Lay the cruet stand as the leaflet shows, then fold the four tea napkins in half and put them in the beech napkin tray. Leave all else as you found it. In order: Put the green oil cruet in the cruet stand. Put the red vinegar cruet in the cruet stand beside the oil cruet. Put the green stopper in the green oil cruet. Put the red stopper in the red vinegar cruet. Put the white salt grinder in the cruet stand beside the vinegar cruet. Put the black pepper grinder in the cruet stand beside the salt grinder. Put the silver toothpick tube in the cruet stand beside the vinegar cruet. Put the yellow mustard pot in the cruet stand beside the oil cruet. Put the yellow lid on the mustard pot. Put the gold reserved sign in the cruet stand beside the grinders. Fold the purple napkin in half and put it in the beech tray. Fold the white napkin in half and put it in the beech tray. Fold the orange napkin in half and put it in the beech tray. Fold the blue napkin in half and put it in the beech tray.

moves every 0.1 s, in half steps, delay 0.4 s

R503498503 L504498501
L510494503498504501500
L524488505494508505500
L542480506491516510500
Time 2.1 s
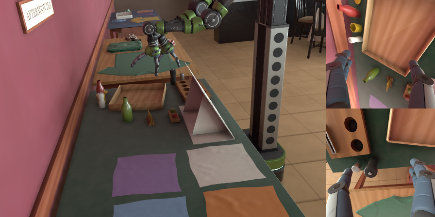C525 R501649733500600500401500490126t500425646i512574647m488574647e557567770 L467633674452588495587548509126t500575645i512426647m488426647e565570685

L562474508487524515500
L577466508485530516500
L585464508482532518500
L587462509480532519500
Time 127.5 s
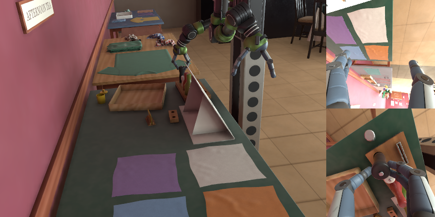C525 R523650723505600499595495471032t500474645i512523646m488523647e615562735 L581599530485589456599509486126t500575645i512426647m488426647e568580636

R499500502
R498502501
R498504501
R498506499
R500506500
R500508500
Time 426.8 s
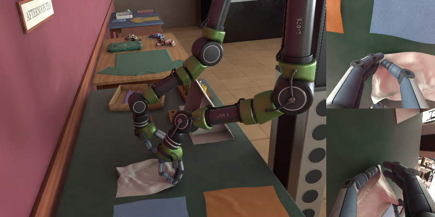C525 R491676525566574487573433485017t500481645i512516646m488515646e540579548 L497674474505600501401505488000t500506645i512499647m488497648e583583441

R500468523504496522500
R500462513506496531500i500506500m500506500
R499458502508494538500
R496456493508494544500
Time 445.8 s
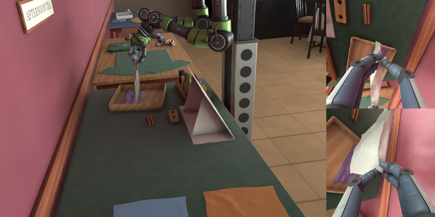C525 R455612691453562438443424468000t500496645i512505647m488503647e556582721 L460611640478598498404478485000t500506645i512499647m488497648e564582607

hold
hold
hold
hold
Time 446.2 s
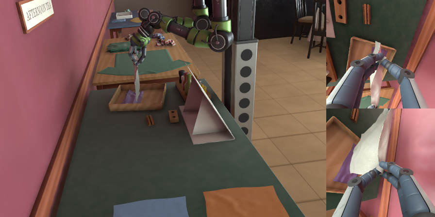C525 R455612691453562438443424468000t500496645i512505647m488503647e556582721 L460611640478598498404478485000t500506645i512499647m488497648e564582607

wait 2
R505498504 L503498503
R508498507500502500500 L502498507500502500500
R513500512500506500500 L502498513500506500500
R516502517500508500500 L501500517500508500500
R518502522500510500500 L502500521500508500500
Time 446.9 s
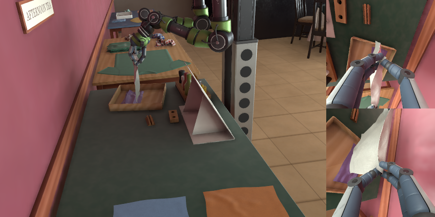C525 R455612691453562438443424468000t500496645i512505647m488503647e556582721 L460611640478598498404478485000t500506645i512499647m488497648e564582607

R520502525500510500500 L503498524500510500500
R520504525500510500500 L503498526500510500500
R522504525500510500500 L503498526502512501500
R523506528499512502500 L500500527502512501500
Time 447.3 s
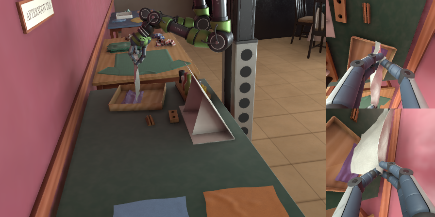C525 R456612693451562439442425470000t500496645i512505647m488503647e558582720 L460611642478598498403478488000t500506645i512499647m488497648e563583607

R525506528499512502500 L500500527502512501500
R525508528500512500500 L502502530499512502500
R523508528500512500500 L502504528499512502500
R521510527500512500500 L502506528500512500500
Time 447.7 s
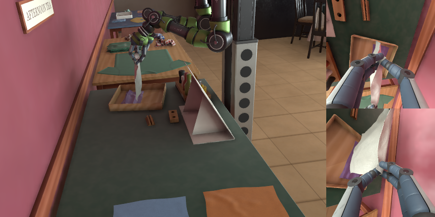C525 R459613697448562441440425473000t500496645i512505647m488503647e562581720 L460611646478598499403478493000t500506645i512499647m488497648e563583608

R518512524500510500500 L501508523502510501500
R515514521500508500500 L503510520
R511516518 L503512518500504500500
R508522515 L506518516
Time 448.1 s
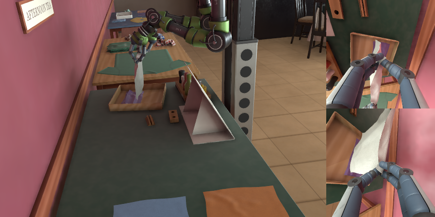C525 R462614702444562445439424477000t500496645i512505647m488503647e567580718 L460612650477597501403478499000t500506645i512499647m488497648e562583608

R506526514 L504522514
R505528512 L505524510
R505526510 L506524508
R505524506 L507522506
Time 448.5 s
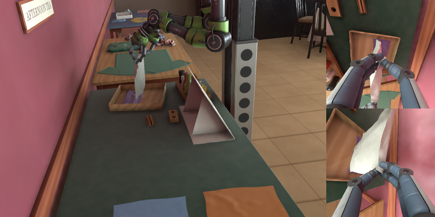C525 R464616706442562447438424480000t500496645i512505647m488503647e570579716 L460614654478597502403478503000t500506645i512499647m488497648e561583608

R503518503 L505518504
hold
R502506501 L502506501
hold
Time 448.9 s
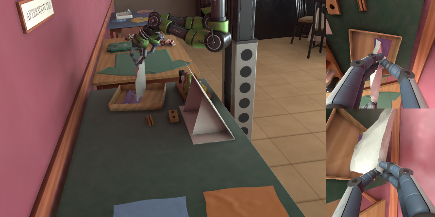C525 R465620707442562447438424480000t500496645i512505647m488503647e571579715 L460617656478598502403478504000t500506645i512499647m488497648e561583608

L502500501
hold
hold
hold
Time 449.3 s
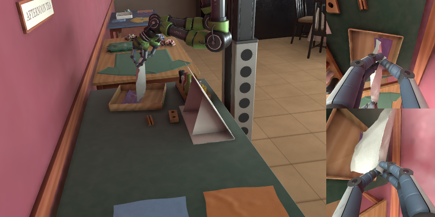C525 R465623708441562447438424480000t500496645i512505647m488503647e571579715 L460620656478598502403478504000t500506645i512499647m488497648e561583608

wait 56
R500502500 L500502500
R498506499502498501500 L496506499
R494512500 L492512500
R489516501 L488518499
R483520501 L483520501
R479522502 L479522500499498502500
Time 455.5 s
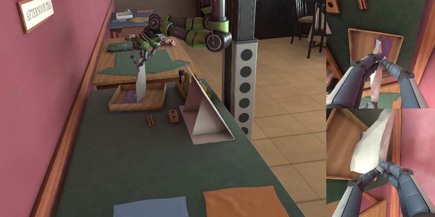C525 R465623708441562448438424480000t500496645i512505647m488503647e571579715 L460620656478598502403478504000t500506645i512499647m488497648e561583608

R473520500 L474520503
R470518502 L470518502
R468514503 L468516503
R468514503 L468514503
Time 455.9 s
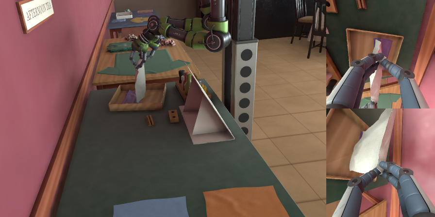C525 R463626708442562447438424479000t500496645i512505647m488503647e569580716 L458622656478598502403478504000t500506645i512499647m488497648e560583609

R468516503 L468514503
R468516503 L470516502
R470518502 L470518502
R472520502 L470520502
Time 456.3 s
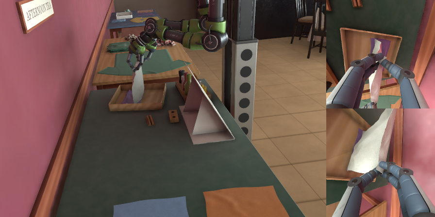C525 R458629708442562447438424479000t500496645i512505647m488503647e564581717 L454626657477597502403477503000t500506645i512499647m488497648e557583611

R472522502 L472522502
R472522502 L472522502
R472522502 L474522503
R474522503 L475524501
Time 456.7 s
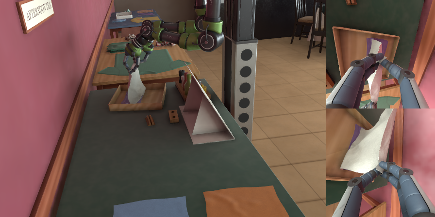C525 R453632709442562447438424479000t500496645i512505647m488503647e559582718 L448628657477597502403477503000t500506645i512499647m488497648e553583613

R474524503 L475524501
R477526501 L475526501
R475524501 L475524501
R475524501 L474524503
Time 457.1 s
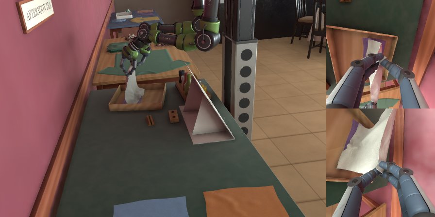C525 R448635709442562447438424479000t500496645i512505647m488503647e554582719 L444632658477597502403477503000t500506645i512499647m488497648e549582615

R475524501 L475524501
R474526503 L475526501
R477526501 L475526501
R476526503 L477526501
